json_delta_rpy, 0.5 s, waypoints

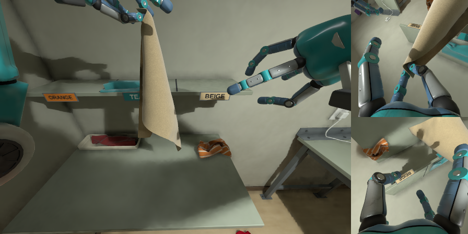R 418 -155 1221, 62 41 -67, 56 36 74, 50, tips 0 -32 123, 96 0 108, 0 31 123, -96 0 108. L 467 81 1344, 58 -67 -47, -31 36 -88, 0, tips 0 4 125, 75 0 122, 0 -5 127, -75 0 122. Base. Head 3 32. Camera 165 5 1294, 85 5 -53, 5 -100 0

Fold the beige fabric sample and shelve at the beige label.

{"right": {"thumb": {"thumb_x": 0.0, "thumb_y": -0.3, "thumb_z": 0.0}, "index": {"index_x": -0.2, "index_y": 0.0, "index_z": 0.8}, "middle": {"middle_x": 0.0, "middle_y": 0.1, "middle_z": -0.1}, "ring": {"ring_x": 0.4, "ring_y": 0.0, "ring_z": 0.2}}, "left": {"position": {"x": 0.1, "y": 0.0, "z": 0.0}, "thumb": {"thumb_x": 0.0, "thumb_y": -32.4, "thumb_z": -27.8}, "index": {"index_x": 0.8, "index_y": 0.0, "index_z": -0.5}, "middle": {"middle_x": 0.0, "middle_y": 48.6, "middle_z": -45.3}, "ring": {"ring_x": -0.1, "ring_y": 0.0, "ring_z": -0.1}}, "base": {"forward": -0.1, "left": 0.0, "turn_left": 0.0}, "head": {"pan": -0.1, "tilt": 0.1}}
